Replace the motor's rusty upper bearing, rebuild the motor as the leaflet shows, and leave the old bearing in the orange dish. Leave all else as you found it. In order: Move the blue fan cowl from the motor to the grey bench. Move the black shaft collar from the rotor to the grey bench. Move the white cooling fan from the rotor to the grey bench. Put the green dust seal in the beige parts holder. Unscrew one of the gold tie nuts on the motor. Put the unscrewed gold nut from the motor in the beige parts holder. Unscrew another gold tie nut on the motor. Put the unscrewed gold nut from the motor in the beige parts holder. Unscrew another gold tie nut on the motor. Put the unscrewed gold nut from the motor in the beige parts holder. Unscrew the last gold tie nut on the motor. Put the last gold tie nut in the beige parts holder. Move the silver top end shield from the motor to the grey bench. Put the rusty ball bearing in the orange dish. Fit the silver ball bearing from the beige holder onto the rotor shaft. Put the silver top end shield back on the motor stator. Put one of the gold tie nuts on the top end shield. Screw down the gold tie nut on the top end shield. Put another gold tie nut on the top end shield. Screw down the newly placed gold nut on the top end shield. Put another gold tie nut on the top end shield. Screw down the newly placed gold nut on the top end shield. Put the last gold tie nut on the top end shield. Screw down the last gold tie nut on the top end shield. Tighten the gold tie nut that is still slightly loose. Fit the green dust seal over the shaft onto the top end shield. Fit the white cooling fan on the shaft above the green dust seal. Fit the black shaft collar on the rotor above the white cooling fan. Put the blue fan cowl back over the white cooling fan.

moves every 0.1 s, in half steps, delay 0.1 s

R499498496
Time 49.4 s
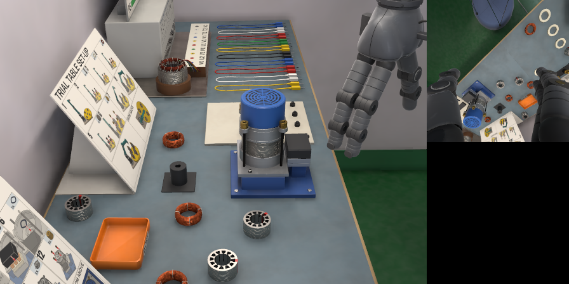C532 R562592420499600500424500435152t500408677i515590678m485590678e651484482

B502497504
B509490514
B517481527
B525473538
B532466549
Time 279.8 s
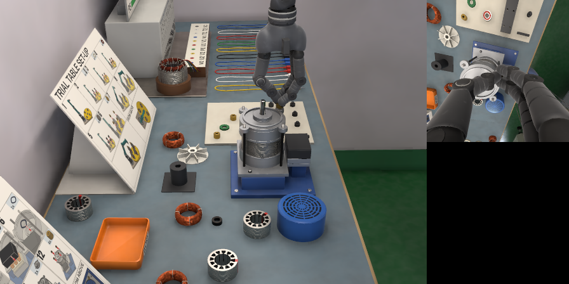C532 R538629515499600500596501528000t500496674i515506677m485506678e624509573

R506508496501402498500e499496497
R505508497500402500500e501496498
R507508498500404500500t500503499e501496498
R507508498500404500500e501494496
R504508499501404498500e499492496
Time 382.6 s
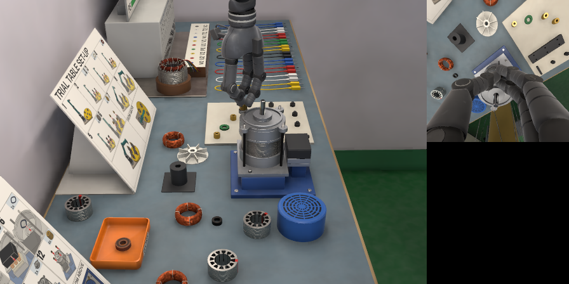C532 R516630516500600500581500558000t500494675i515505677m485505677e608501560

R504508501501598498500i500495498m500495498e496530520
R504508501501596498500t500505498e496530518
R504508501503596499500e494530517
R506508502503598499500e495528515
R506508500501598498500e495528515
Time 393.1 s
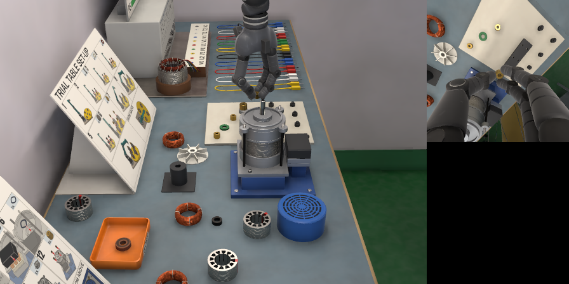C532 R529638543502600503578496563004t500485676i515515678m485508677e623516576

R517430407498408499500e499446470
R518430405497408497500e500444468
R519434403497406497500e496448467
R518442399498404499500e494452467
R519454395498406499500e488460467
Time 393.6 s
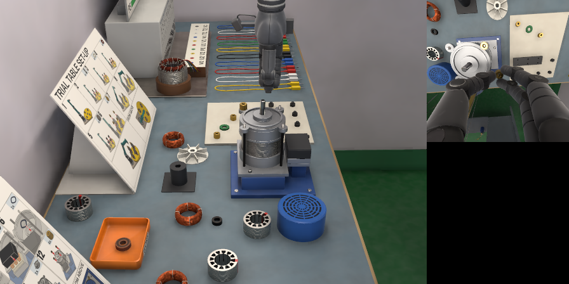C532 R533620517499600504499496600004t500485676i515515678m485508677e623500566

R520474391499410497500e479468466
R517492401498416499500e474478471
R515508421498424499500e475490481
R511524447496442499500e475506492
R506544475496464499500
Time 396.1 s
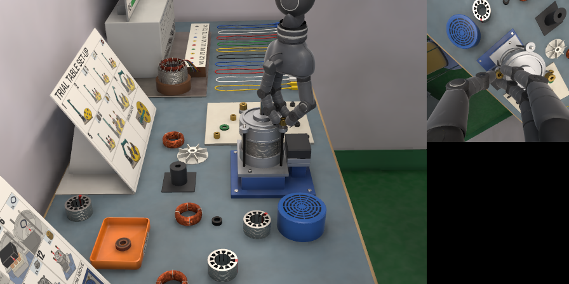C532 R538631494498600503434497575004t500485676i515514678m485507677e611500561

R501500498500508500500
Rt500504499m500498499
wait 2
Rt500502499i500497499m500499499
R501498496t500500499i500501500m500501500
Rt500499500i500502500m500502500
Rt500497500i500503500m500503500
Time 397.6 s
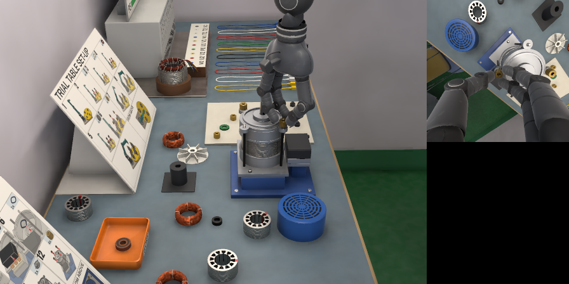C532 R538629494498600502432497573011t500482676i515517678m485513677e612499561

R499490497499482497500
Rm500502500
Rm500501500
hold
Rt500504500i500495500m500496500
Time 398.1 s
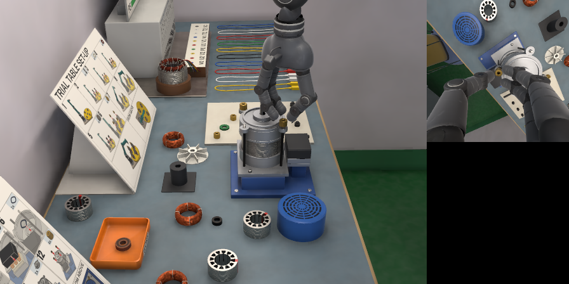C532 R538628494500600500423500564013t500482676i515517678m485517678e613498560

hold
R501498498t500504500i500494500m500495500
Rt500504500i500494500m500495500
Rt500504500i500494500m500495500
Rt500504500m500495500
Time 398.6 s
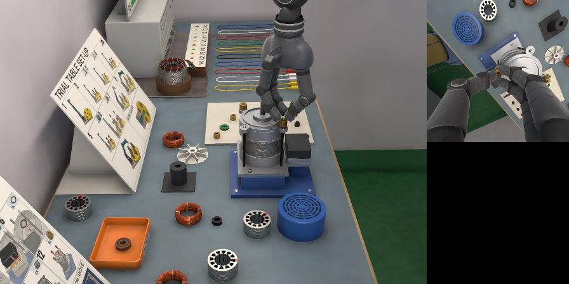C532 R538628494500600500423500564000t500488676i515509679m485510678e613499560

R501502496t500502500i500499499m500499500
R499508496t500503499i500497499m500498499
R499510496500506500500t500505498i500495498m500496498
R499508496500516500500t500507497i500493498m500494498e497508503
R499508497500540500500e498510506
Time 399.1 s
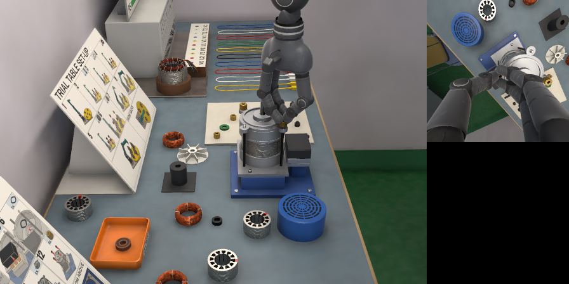C532 R538630494500600500427500568000t500492675i515505677m485506677e612499560

R499506497502570501500m500497499e496516511
R498506499502588501500
R498506499502594501500e496520511
R498506499502594501500
R498506499502594501500e496518511
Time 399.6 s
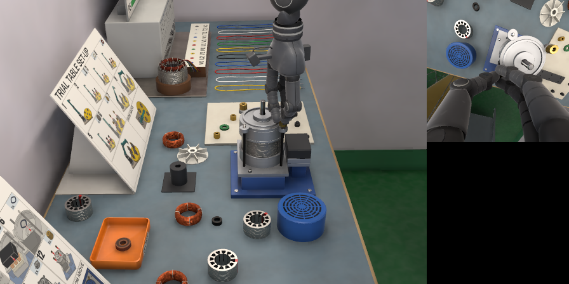C532 R537630493500600500497500600000t500492675i515504677m485505677e611503562

R500506500500594500500
R500506500502596501500e496518511
R500506500502596501500
R500506500503594499500e496518511
R502506501501592498500
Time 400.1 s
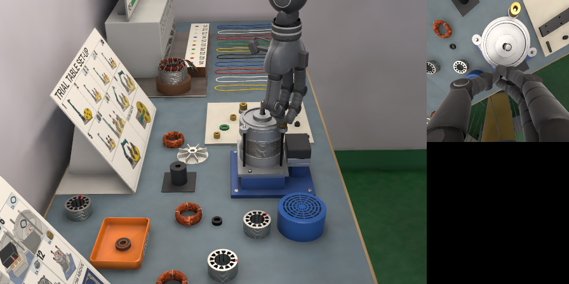C532 R537630493500600500576500565000t500492675i515504677m485505677e610506564

R502506501502594501500e499518510
R502506501502596501500
R502506501501596498500e498520512
R504506499501594498500
R504506499501594498500e499518510
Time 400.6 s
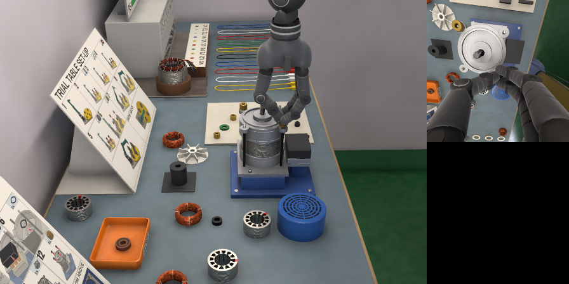C532 R537630494500600500598500482000t500492675i515504677m485505677e610510566

R504506499500594500500
R505506497500594500500
R503506497501594498500e497518510
R503506497501594498500
R504506495501594498500e499518510
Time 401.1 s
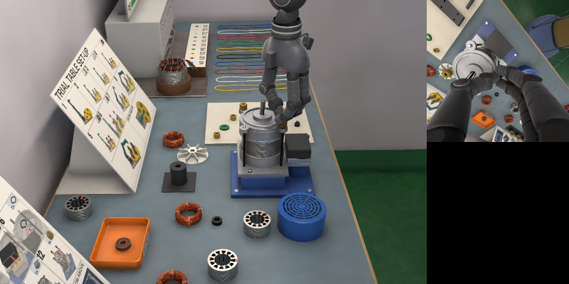C532 R537630495500600500547500412000t500492675i515504677m485505677e610513568

R504506495500594500500
R504506495500594500500e501520511
R504506495500594500500
R502506494500594500500e501518511
R502506494500594500500
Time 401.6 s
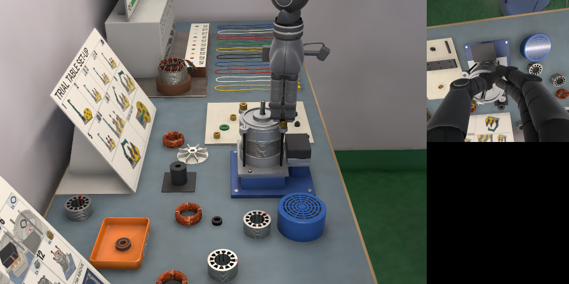C532 R538630495499600500461500408000t500492675i515503677m485505677e610516570

R502506494500594500500e499520510
R499506496500594500500
R499506496500594500500e501518511
R499506496499594502500
R499506496499594502500e503516509
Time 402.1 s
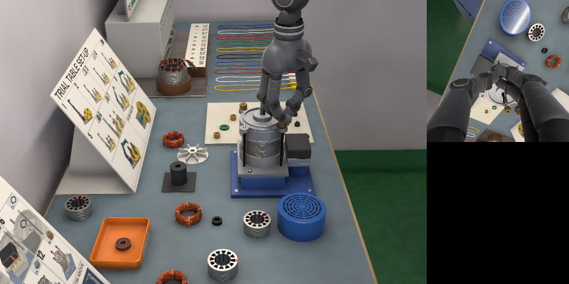C532 R538630494500600500404500473000t500492675i515503677m485505677e609519571

R499506496500594500500
R499506496500580500500
R499506496499542502500
R499506497
hold
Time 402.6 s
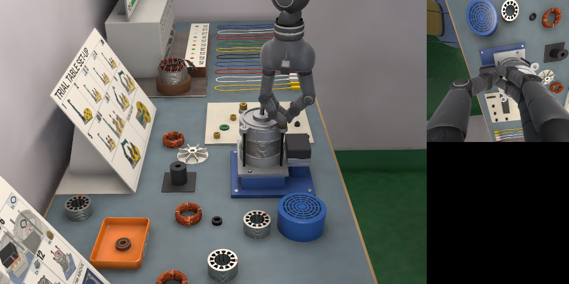C532 R538630494500600500404500527000t500492675i515504677m485505677e609520572

hold
R499494497500494500500e508486496
R499486497500484500500e514464490
R501486498502458501500m500497499e514460488
R503490499499432502500e513476494
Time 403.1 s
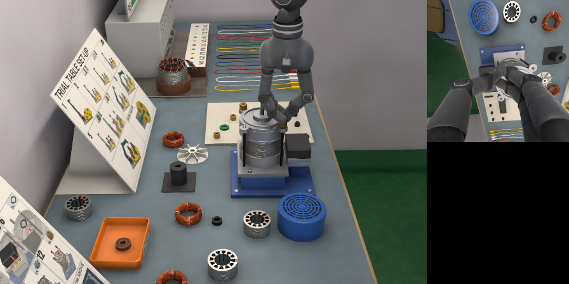C532 R538628494500600500401500511000t500492675i515504677m485505677e610514569

R503494499499420502500e512490502
R502498501500412500500
R502500501500410500500e504496499
R501498498500408500500
R501496496500408500500t500501500i500500499m500499500e503494499
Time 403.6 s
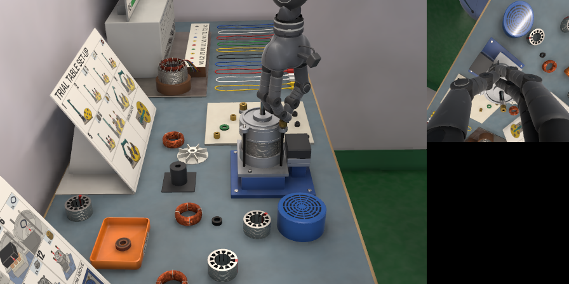C532 R538628495500600500425499433000t500492675i515504677m485505677e612511568

R499496497500408500500t500500501i500501500m500501500
R499498497500406500500e503494497
R501500498500408500500t500501500i500499500
R499496497500410500500m500499500e503492497
R499496497500408500500
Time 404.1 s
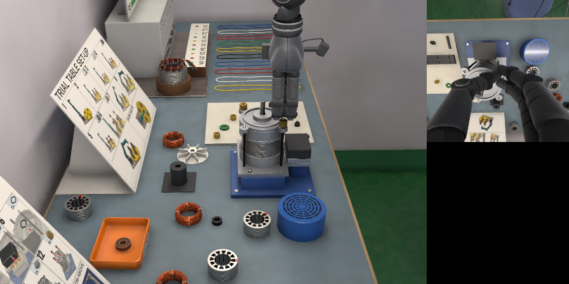C532 R537628495500600499505499400000t500492676i515505678m485506677e612508566

R499498496500408500500e501490496
R501498496500408500500
R499496496499410502500e500510506
R501498496500412500500
R501498498500412500500e501498498
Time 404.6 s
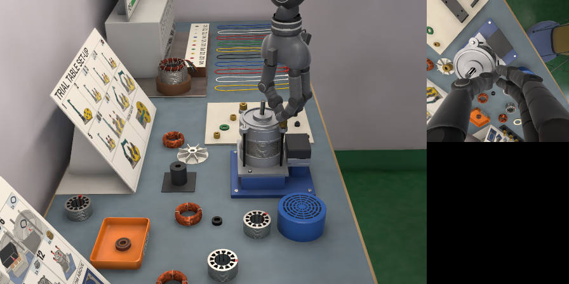C532 R537628494501600500580499440000t500492676i515505678m485506678e611507565

R499498496500408500500
R500496494500408500500e501492496
R502498494500408500500
R501498496500408500500e503488497
R501498496500408500500
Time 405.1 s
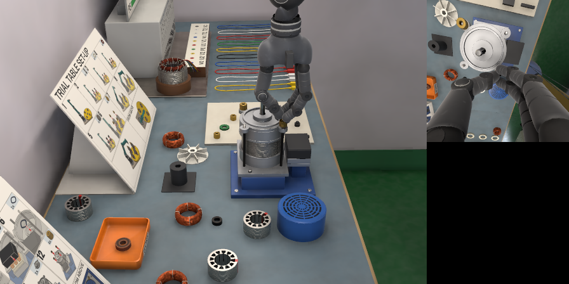C532 R537628494501600500597499524000t500492676i515505678m485506678e611503563

R501496496499410502500e506490496
R503498497498410499500
R503496497500408500500e504490495
R501496496499408502500
R504498495500408500500e504490495
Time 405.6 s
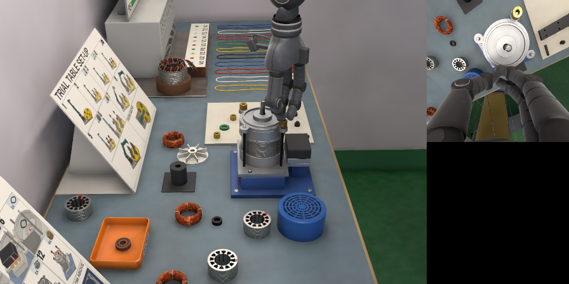C532 R537628494500600500543500590000t500492676i515505678m485506678e612500561

R505500497500408500500
R503498497500408500500e506490496
R503496497500410500500
R503496497500408500500e504490495
R503498499498408499500
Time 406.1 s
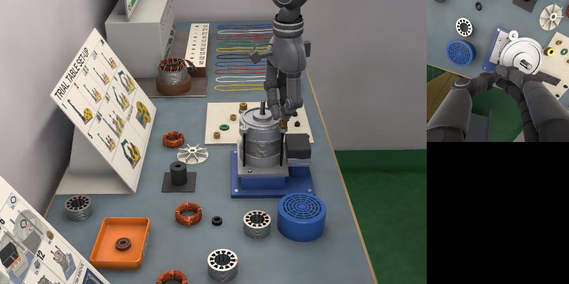C532 R538628494500600501457499590000t500492676i515505678m485506678e613496558

R501498498498408499500e505492497
R503502499500434500500
R503510497500472500500
R501512496500500500500
R499508497500518500500e496500499
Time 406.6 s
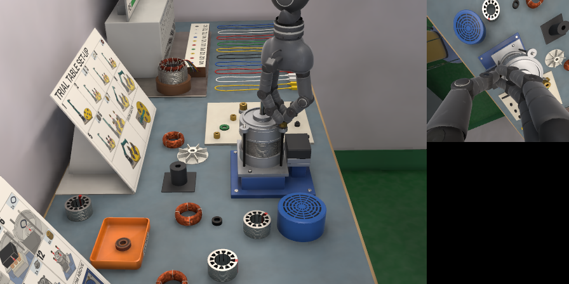C532 R538630494500600500421500561000t500492676i515505678m485506678e612495557

R499508497502544501500t500504499i500497499m500496499e496496494
R499508497502574501500t500506498i500495498m500495498e495508503
R499508497502592501500e494518511
R498508499502596501500t500504498i500496498e495522515
R498508499500596500500e495522515
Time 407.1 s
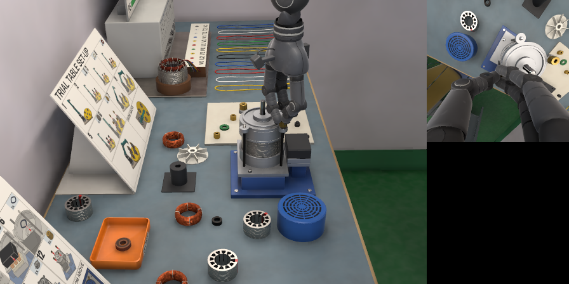C532 R538630493500600500476500597000t500493675i515505677m485505677e612496557

R498508499500596500500t500505498i500496498e495522515
R500506500502596501500e494522513
R500506500503596499500
R500506500503596499500e494522513
R499506502502596501500
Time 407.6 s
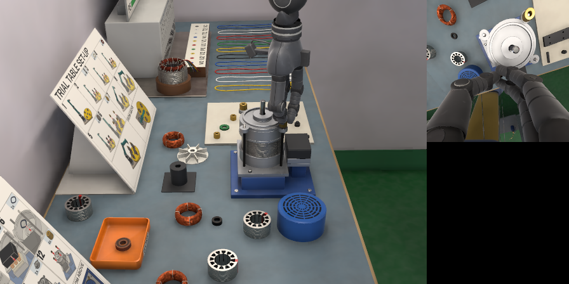C532 R537630493500600500562500579000t500493675i515505677m485505677e611500560

R502506501502594501500e496518511
R502506501503594499500
R502506501501596498500e496520511
R504506501501596498500
R504506501503596499500
